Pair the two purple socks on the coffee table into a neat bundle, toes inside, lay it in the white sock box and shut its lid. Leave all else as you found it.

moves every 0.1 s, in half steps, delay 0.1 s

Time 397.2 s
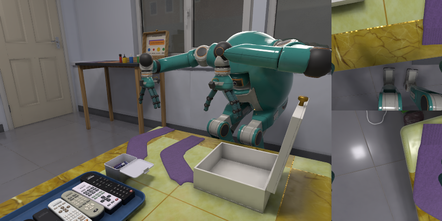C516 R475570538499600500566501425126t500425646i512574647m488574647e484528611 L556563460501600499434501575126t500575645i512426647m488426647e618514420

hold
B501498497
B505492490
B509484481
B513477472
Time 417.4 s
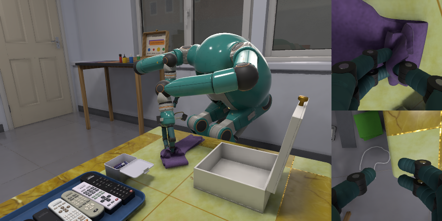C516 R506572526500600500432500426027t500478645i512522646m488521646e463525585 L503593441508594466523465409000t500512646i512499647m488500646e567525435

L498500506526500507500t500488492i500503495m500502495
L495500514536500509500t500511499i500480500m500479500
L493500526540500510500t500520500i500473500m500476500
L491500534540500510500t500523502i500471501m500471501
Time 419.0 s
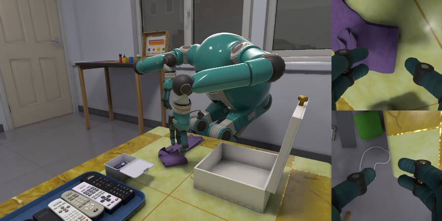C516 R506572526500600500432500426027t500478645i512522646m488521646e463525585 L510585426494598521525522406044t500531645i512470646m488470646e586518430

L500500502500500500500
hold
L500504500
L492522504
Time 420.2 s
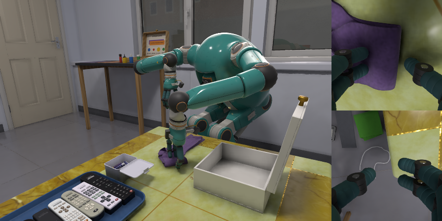C516 R506572526500600500432499426027t500478645i512522646m488521646e463525585 L507598428495598521523522405043t500530645i512470646m488470646e581526432

hold
L500504502
Lt500496500i500505500m500504500
L498504506
L498504508t500496500i500505500m500504500
L498502508t500496500i500505500m500504500
L498500508t500496500i500505500m500504500
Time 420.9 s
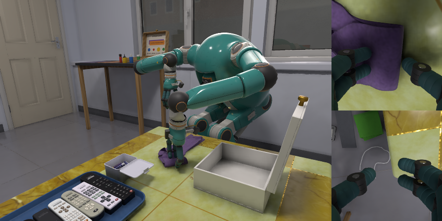C516 R506572526500600500432500426027t500478645i512522646m488521646e463525585 L507598429495598521523522405035t500527645i512475646m488474646e581526432

L498500508t500496500i500505500m500504500
L498498508t500496500i500505500m500504500
L498498506t500496500i500505500m500504500
L498498506t500496500i500505500m500504500
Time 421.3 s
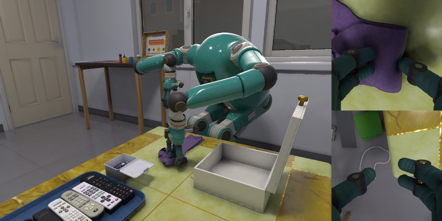C516 R506572526500600500432500426027t500478645i512522646m488521646e463525585 L507598430495598521523522405026t500522645i512480646m488478646e581526432

L498498506t500496500i500505500m500504500
L498498506t500496500i500505500m500504500
L498500506t500496500i500505500m500504500
L498500506t500496500i500505500
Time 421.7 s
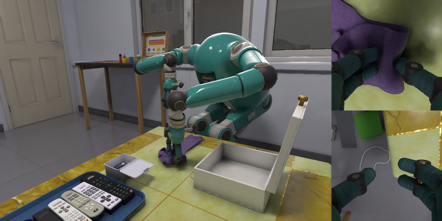C516 R506572526500600500432500426027t500478645i512522646m488521646e463525585 L506598432495598521523522405015t500517645i512486647m488483646e581526432

L498500506t500496501i500505500m500504501
L498498506t500496501i500505500
Lt500495500i500505500m500504500
L502490504496504502500t500494500i500506500m500505500
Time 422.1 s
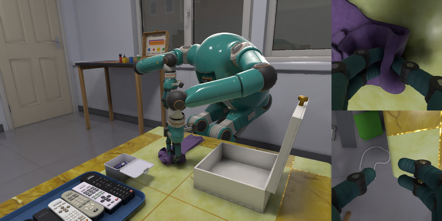C516 R506572526500600500432500426027t500478645i512522646m488521646e463525585 L506598433495598521523522405008t500513646i512490647m488487647e581526432

L504468512490516504500t500494500i500506500m500505500
L507448524484530509500t500493499i500507499m500505500
L512440540478540511500t500494499i500508499m500506500
L518444553474546511500t500497498i500505498m500507499
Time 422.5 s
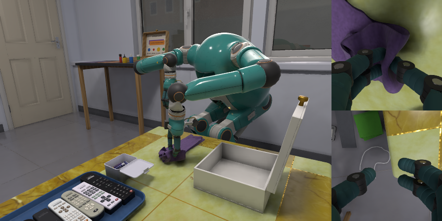C516 R506572526500600500432500426027t500478645i512522646m488521646e463525585 L507592436493599515511516402001t500510647i512493649m488490648e584522431

L521456567472550511500m500508499
L523472575470552509500t500491496i500509496m500506497
L523492577470552507500t500478489i500518491m500514492
L523510577470552503500t500467480i500527485m500523486e488504500
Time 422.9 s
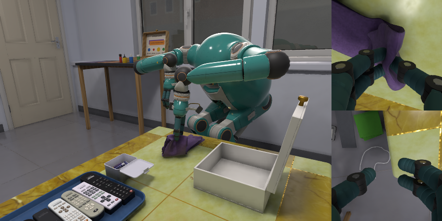C516 R506572526500600500432500426027t500478645i512522646m488521646e463525585 L511582449488599498475495403000t500511647i512494648m488494648e589515430

L523528573470550501500t500463475i500531481m500527483
L521538565474544501500i500530482m500526484
L516544547482532499500
L509538528488520498500t500465476
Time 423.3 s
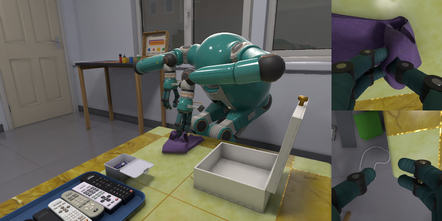C516 R506572526500600500432500426027t500478645i512522646m488521646e463525586 L516587464481597482442474422000t500508646i512495648m488495647e585519430

L502520512
hold
L500500500500500500500
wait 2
L502500500508500494500t500468478i500527484m500524486
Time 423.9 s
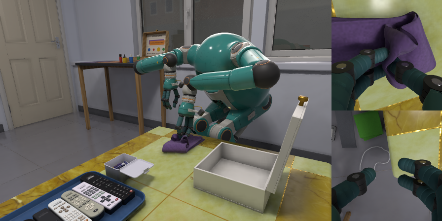C516 R506572526500600500432500426027t500478645i512522646m488521646e463525585 L517592467480596478435471430000t500508646i512495648m488495647e583524431

L504500502515500485500t500484489i500510492m500508493
L506500508521500479500t500510498i500486498m500486499
L511500514525500477500t500523500i500477499m500475500
L515500517527500477500t500526501i500473500m500474501
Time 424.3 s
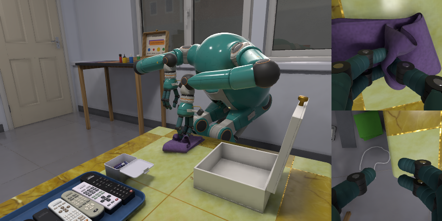C516 R506572526500600500432500426027t500478645i512522646m488521646e463525586 L518592469491599490433487427005t500512644i512489646m488489645e582523431

L517498519525500479500t500518501i500482501m500484501
L515480515515500485500t500506500i500493500m500494500
L508462508
L496454494504498498500t500499500
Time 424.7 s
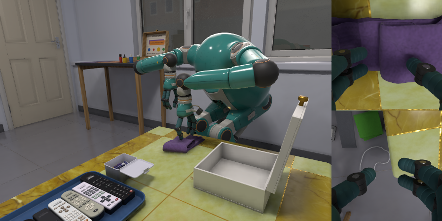C516 R506572526500600500432500426027t500478645i512522646m488521646e463525586 L521590472504600504433506426048t500533645i512468647m488469646e582522431

L481460475506492496500m500501500e496474498
L460476445512484492500
L445490422516480489500
L439500414518478487500
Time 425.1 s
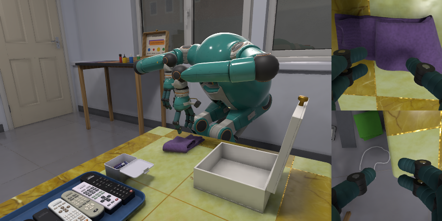C516 R506571526500600500432499426027t500478645i512522646m488521646e463525586 L517582467507599509438512423047t500532645i512469646m488469646e581518431

L439500416518478487500
L449502432514482489500
L464502449508486494500
L483502473504492498500
